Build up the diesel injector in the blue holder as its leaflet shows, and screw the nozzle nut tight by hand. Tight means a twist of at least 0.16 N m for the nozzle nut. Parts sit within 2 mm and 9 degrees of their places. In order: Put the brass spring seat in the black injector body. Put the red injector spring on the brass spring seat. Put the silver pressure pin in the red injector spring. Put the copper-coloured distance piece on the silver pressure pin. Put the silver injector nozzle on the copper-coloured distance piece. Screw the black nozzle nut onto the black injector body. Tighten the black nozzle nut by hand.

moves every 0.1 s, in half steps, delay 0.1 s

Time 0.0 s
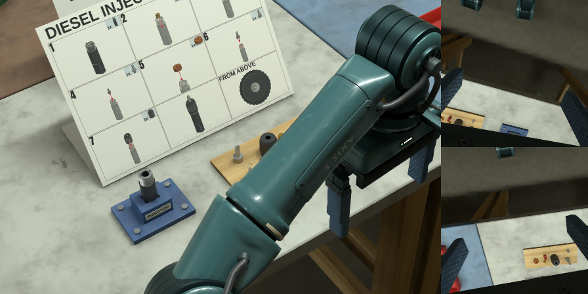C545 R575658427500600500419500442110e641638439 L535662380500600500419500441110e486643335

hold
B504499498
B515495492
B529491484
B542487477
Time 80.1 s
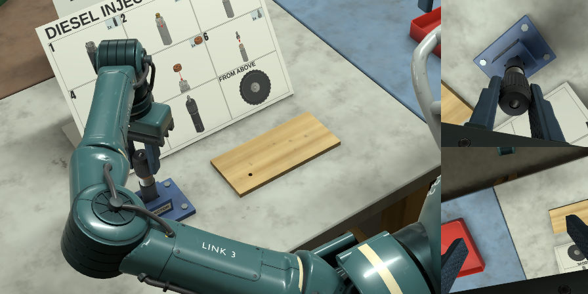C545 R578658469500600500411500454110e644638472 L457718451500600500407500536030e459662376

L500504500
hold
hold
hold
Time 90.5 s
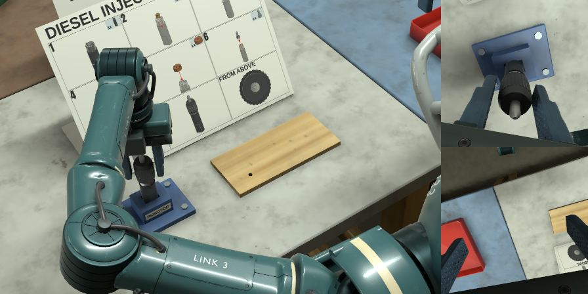C545 R578658469500600500411500454110e644638472 L457721451500600500599500513041e456670376

L500500500500400500500
L500498500500400500500
L500500500500400500500
L500500500500400500500e504488500
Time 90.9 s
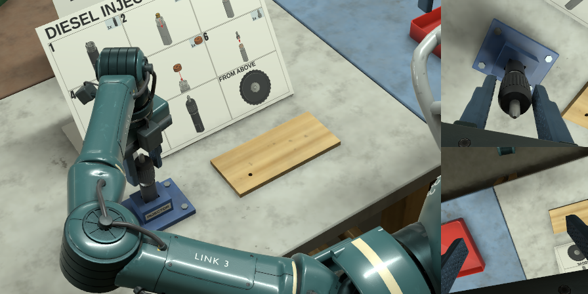C545 R578658469500600500411500454110e644638472 L457721451500600500562500579041e456669376

L500500500500400500500
L500500500500400500500
L500502500500400500500
L500500500500400500500e504488500
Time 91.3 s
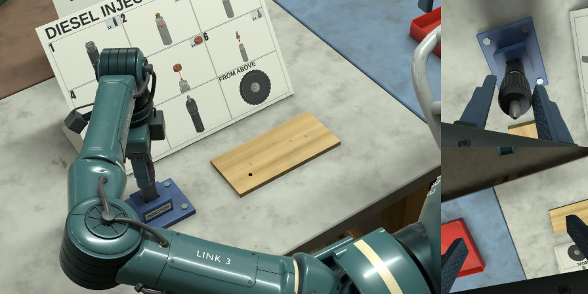C545 R578658469500600500411500454110e644638472 L457722451500600500490500599041e457667376

L500498500500402500500
L500498500500404500500
L500500500500414500500
L500500500500430500500e506486502
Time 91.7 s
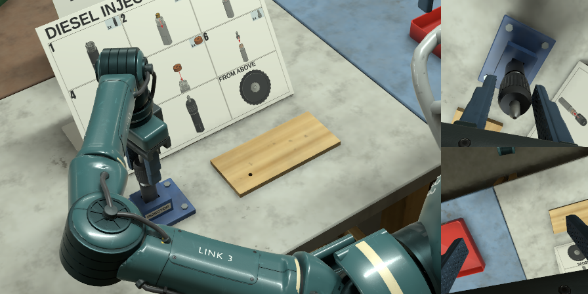C545 R578658469500600500411500454110e644638472 L457721451500600500425500566041e457665375

L500500500500450500500
L498500500500466500500
L498502500500482500500
hold
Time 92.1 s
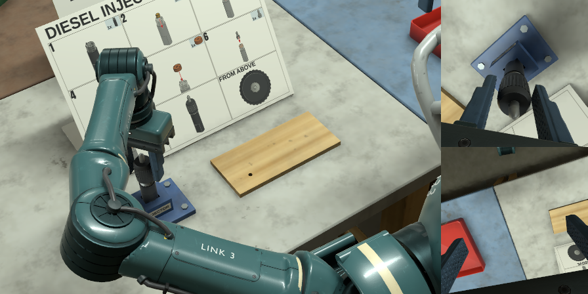C545 R578658469500600500411500454110e644638472 L457721451500600500407500537041e458663375

hold
L500500500500500500495
hold
L500500500500500500495
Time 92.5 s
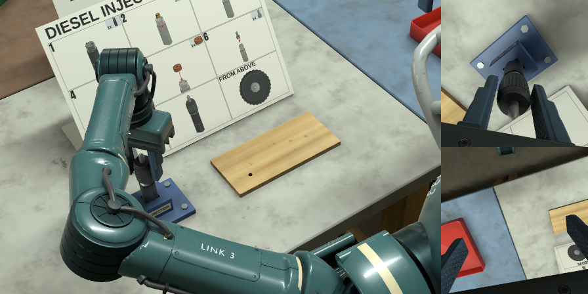C545 R578658469500600500411500454110e644638472 L457721451500600500407500536036e458663376

hold
L500500500500500500495
hold
L500500500500500500495
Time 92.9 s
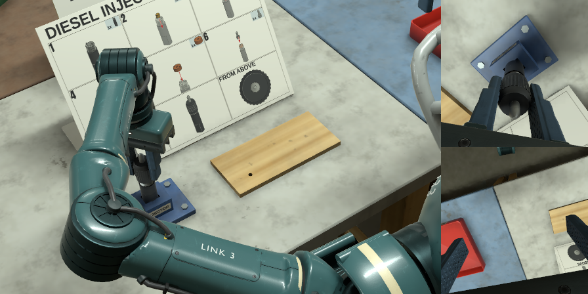C545 R578658469500600500411500454110e644638472 L457721451500600500407500536030e458663376

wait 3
L500500500500510500500
L500500500500522500500
L500500500500534500500
L500500500500546500500
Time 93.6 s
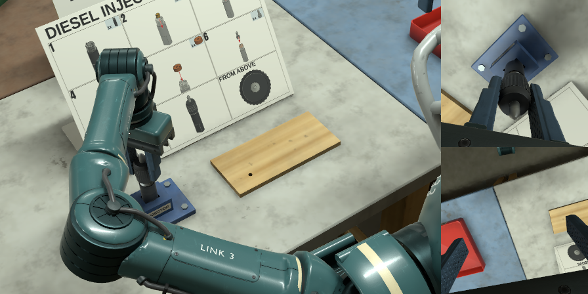C545 R578658469500600500411500454110e644638472 L457721451500600500411500546030e458664375

L500500500500558500500
L500500500500568500500
L500500500498574500500
L500500500498574500500
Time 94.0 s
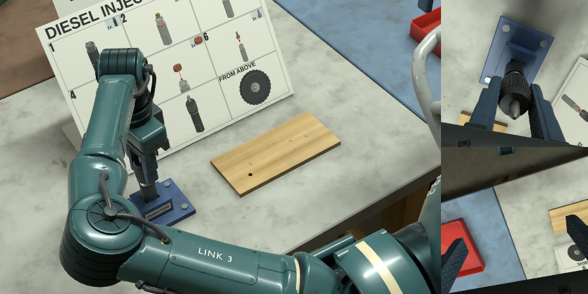C545 R578658469500600500411500454110e644638472 L457721451500600500442500582030e457666375

L500500500500574500500e500500500
L500500500500574500500
L500500500500574500500
L500500500500574500500
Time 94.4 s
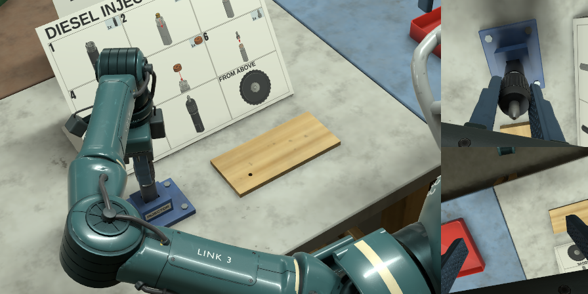C545 R578658469500600500411500454110e644638472 L457721451500600500496500600030e457666376

L500500500500576500500
L500502500500576500500
L500502500500574500500
L500502500500574500500e500502500
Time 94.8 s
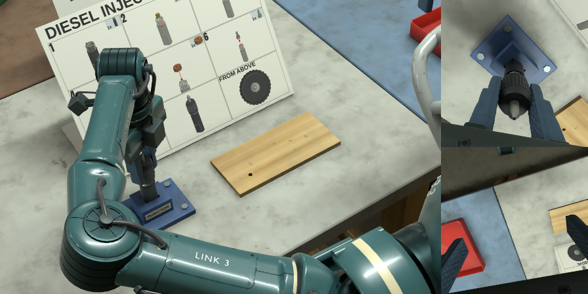C545 R578658469500600500411500454110e644638472 L457722451500600500551500586030e456669376

L500502500500574500500
L500502500500574500500
L498502500500574500500
L498502500500574500500
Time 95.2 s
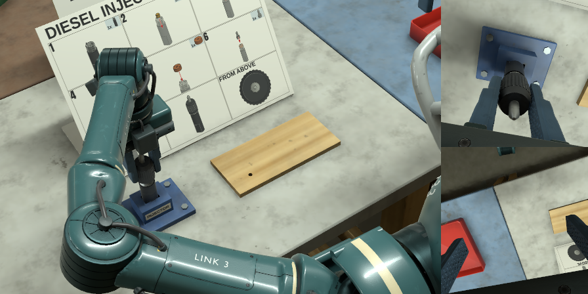C545 R578658469500600500411500454110e644638472 L457722451500600500589500545030e456670376

L498502498500564500500
L498504498500552500500e500498498
L498502500500538502500
L498502500500526502500
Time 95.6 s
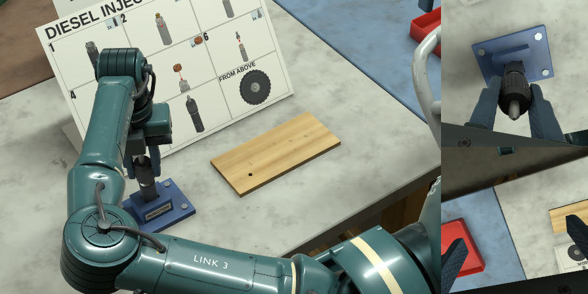C545 R578658469500600500411500454110e644638472 L457722451500600500600500501030e456671376

L498502500500512500500
hold
hold
L498502500500510502500
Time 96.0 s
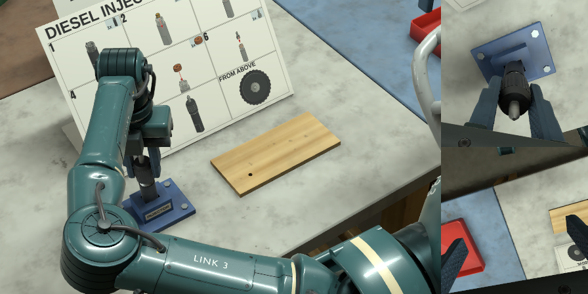C545 R578658469500600500411500454110e644638472 L457722451500600500600500493030e456671376

L498502500500522502500
L498502500500534500500
L498502498500544500500
L500504500500558502500
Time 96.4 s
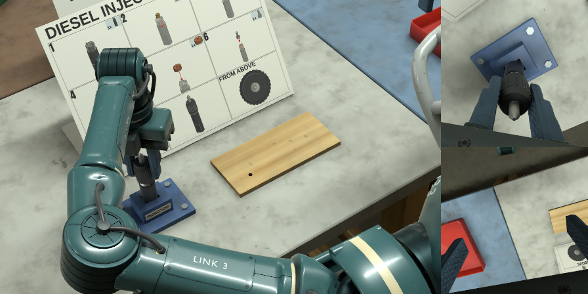C545 R578658469500600500411500454110e644638472 L457722451500600500596500473030e455671376

L500504500500570502500
L500504500500576500500
L498504498500576500500e500500498
L498504500500576500500
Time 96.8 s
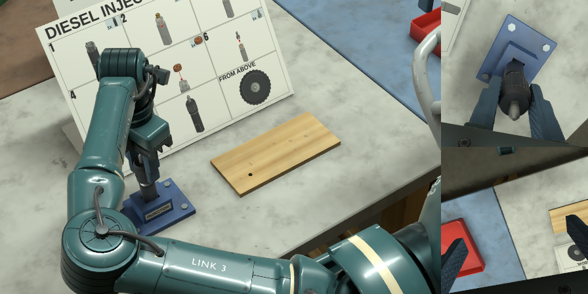C545 R578658469500600500411500454110e644638472 L457722451500600500569500428030e455673376

L498504500500576500500
L498504500500576500500
L500504500500576500500
L500504500500576500500
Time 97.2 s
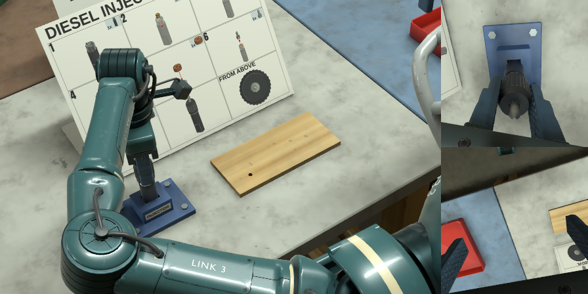C545 R578658469500600500411500454110e644638472 L457722451500600500518500402030e455673376

L500504500500576500500e500500500
L498504500500576500500
L498504500500576500500
L498504500500576500500
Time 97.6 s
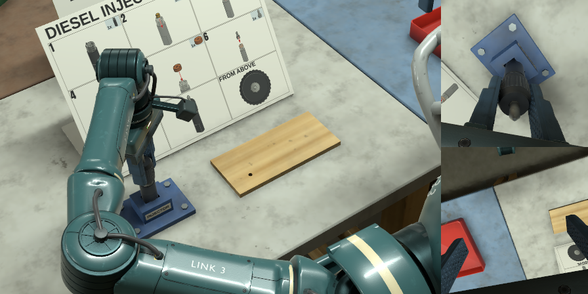C545 R578658469500600500411500454110e644638472 L457722451500600500461500408030e455674376

L498504502500576500500
L498504502500576500500
L500504502500574500500e500500500
L500504500500564500500
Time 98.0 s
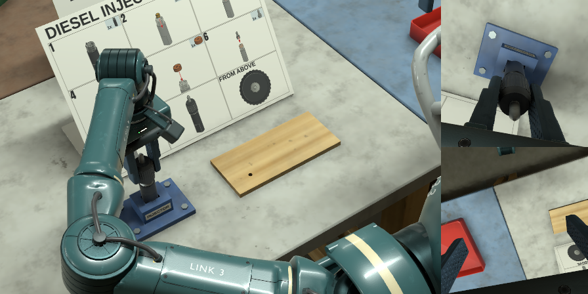C545 R578658469500600500411500454110e644638472 L457722451500600500417500445030e454676376

L500504500500552500500
L500502500500538500500
L498502500500526500500
L498502500500514500500
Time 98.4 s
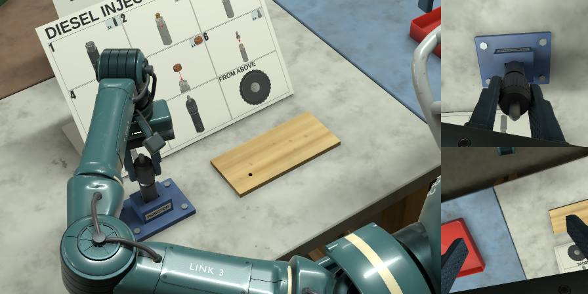C545 R578658469500600500411500454110e644638472 L457722451500600500403500477030e454676376

hold
hold
L500500500500500500515
L500500500500498500511
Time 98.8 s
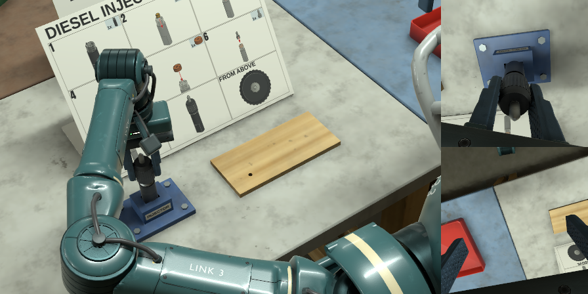C545 R578658469500600500411500454110e644638472 L457722451500600500402500481030e454676376

L500498502500488500500
L502498502500474500500
L502498500500456500500
L500500500500438500500e502492498
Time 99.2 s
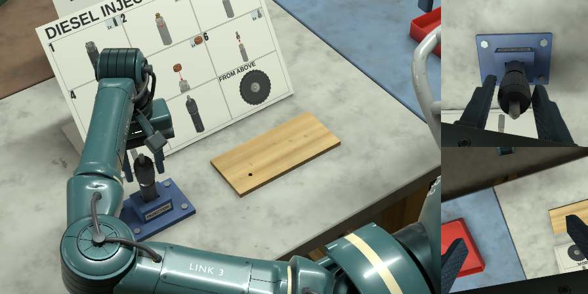C545 R578658469500600500411500454110e644638472 L457722451500600500406500467041e454676376

L500500500500422500500
L500500500500408500500
L500500500500400500500
L500500500500400500500e502490500
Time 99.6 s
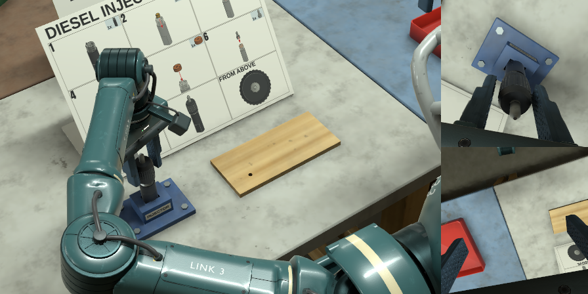C545 R578658469500600500411500454110e644638472 L457722451500600500452500412041e454675376

L500500500500400500500
L500500500500400500500
L500500500500400500500
L500500500500400500500
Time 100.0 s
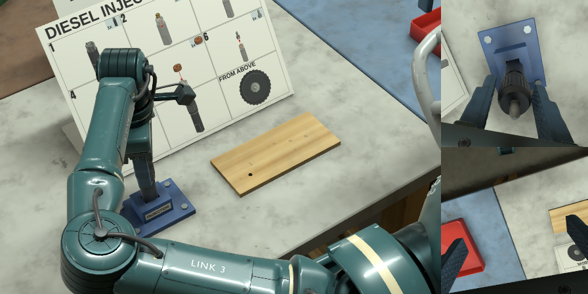C545 R578658469500600500411500454110e644638472 L457722451500600500517500401041e455674376

L500500500500402500500e502492500
L500500500500400500500
L500500500500400500500
L500500500500400500500e504488500
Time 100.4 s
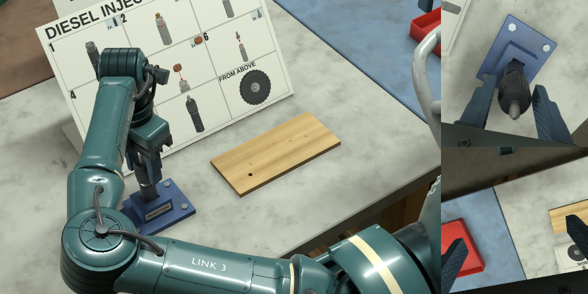C545 R578658469500600500411500454110e644638472 L457722451500600500581500441041e455672376

L500500500500400500500
L500500500500400500500
L498502500500400500500
L500500500500402500500
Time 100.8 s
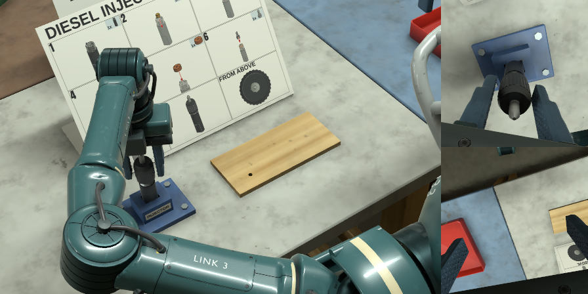C545 R578658469500600500411500454110e644638472 L457722451500600500599500514041e456671376

L500500500500400500500e504488500
L500500500500400500500
L500498500500400500500
L500500500500400500500
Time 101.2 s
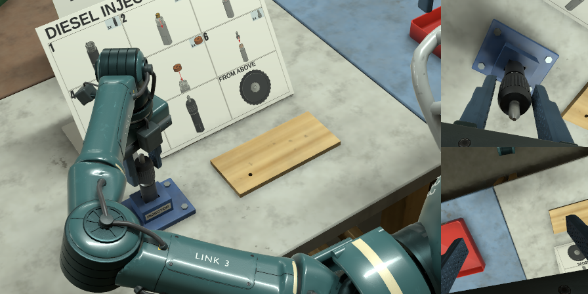C545 R578658469500600500411500454110e644638472 L457722451500600500562500579041e456669376

L500500500500402500500e504488500
L502500500500400500500
L502500500500400500500
L500502500500402500500
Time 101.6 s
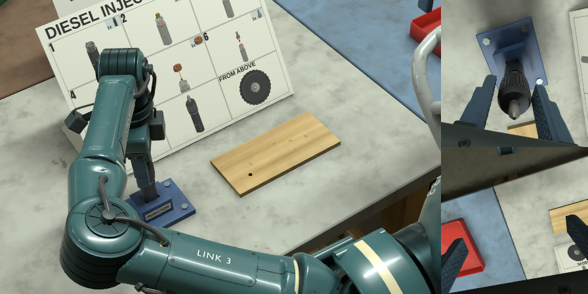C545 R578658469500600500411500454110e644638472 L457722451500600500490500599041e457667376

L498502500500400500500e504488502
L500500500500402500500
L500498500500416500500
L500500500500430498500
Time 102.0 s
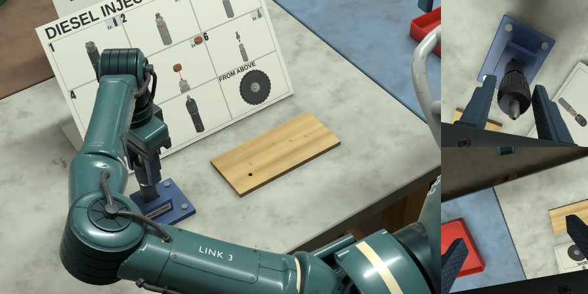C545 R578658469500600500411500454110e644638472 L457722451500600500425500566041e458665376

L500500502500448500500
L500500500500466500500
L500500500500484500500
hold
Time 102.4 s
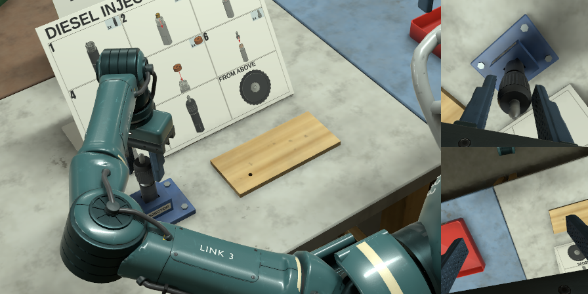C545 R578658469500600500411500454110e644638472 L457722451500600500407500537041e458664376

L500500500
L500500500500500500495
hold
L500500500500500500495
hold
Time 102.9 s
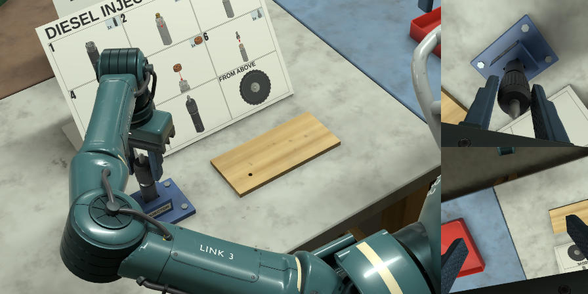C545 R578658469500600500411500454110e644638472 L457722451500600500407500536036e458664376

L500500500500500500495
hold
L500500500500500500495
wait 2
L500500500500510500500
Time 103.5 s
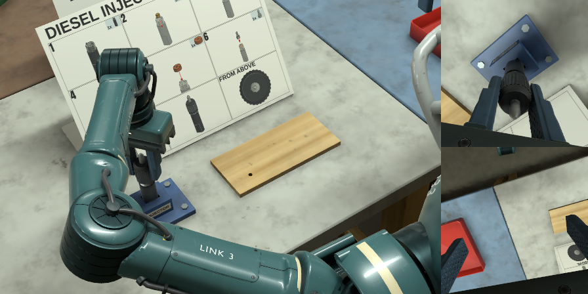C545 R578658469500600500411500454110e644638472 L457722451500600500407500536030e458664376

L500500498500522500500
L500500498500534500500
L500500498498546500500e500500500
L500500498498560500500
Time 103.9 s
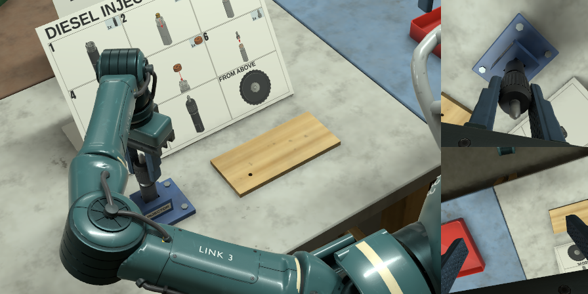C545 R578658469500600500411500454110e644638472 L457722451500600500419500558030e458665376

L500500498500572500500
L498500498500576500500
L498500498500576500500
L498500500500576500500e500502502
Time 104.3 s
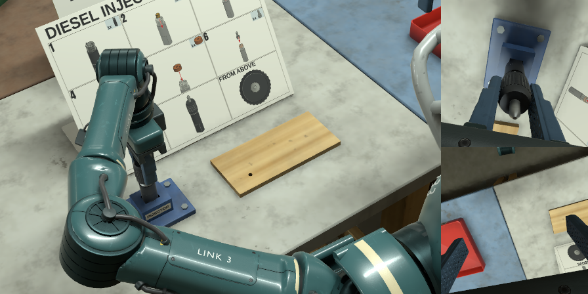C545 R578658469500600500411500454110e644638472 L457722451500600500456500590030e457666375

L500500500498576500500
L500502500498576502500
L498502500500576502500
L498502500500576500500
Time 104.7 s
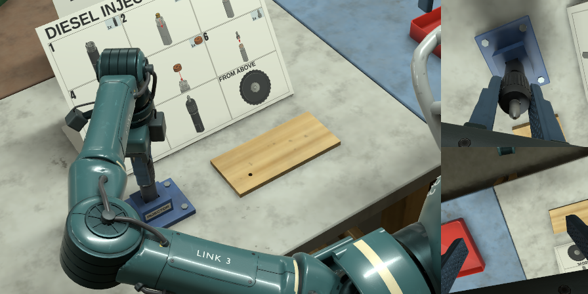C545 R578658469500600500411500454110e644638472 L457722451500600500513500599030e457667376

L498502500500576500500
L498502500500576500500e498504500
L500502500500574500500
L500502500500564500500
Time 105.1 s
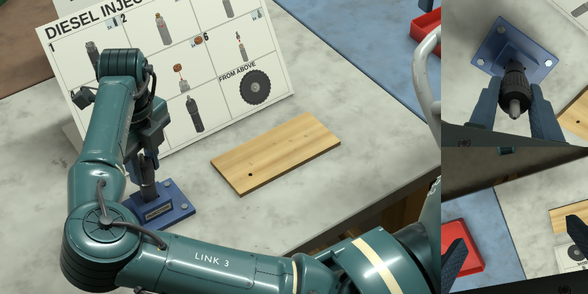C545 R578658469500600500411500454110e644638472 L457722451500600500566500576030e456669376

L498502500500554500500
L498502500500540500500
L500502500500526500500
hold
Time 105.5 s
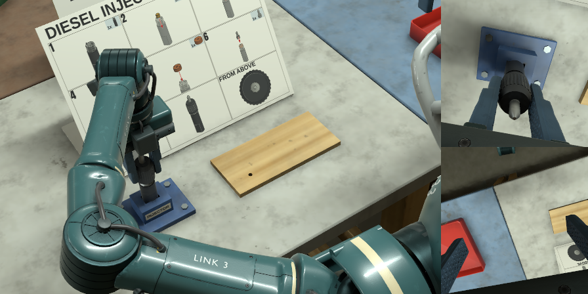C545 R578658469500600500411500454110e644638472 L457722451500600500588500547030e456670376

L500502500500504500500
hold
hold
L500502500500510500500
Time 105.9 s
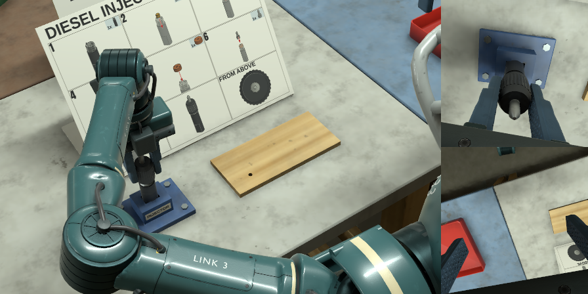C545 R578658469500600500411500454110e644638472 L457722451500600500590500543030e456671376

L500502500500522500500e502494500
L500502500500534500500
L500500500500546500500
L498502500500560500500
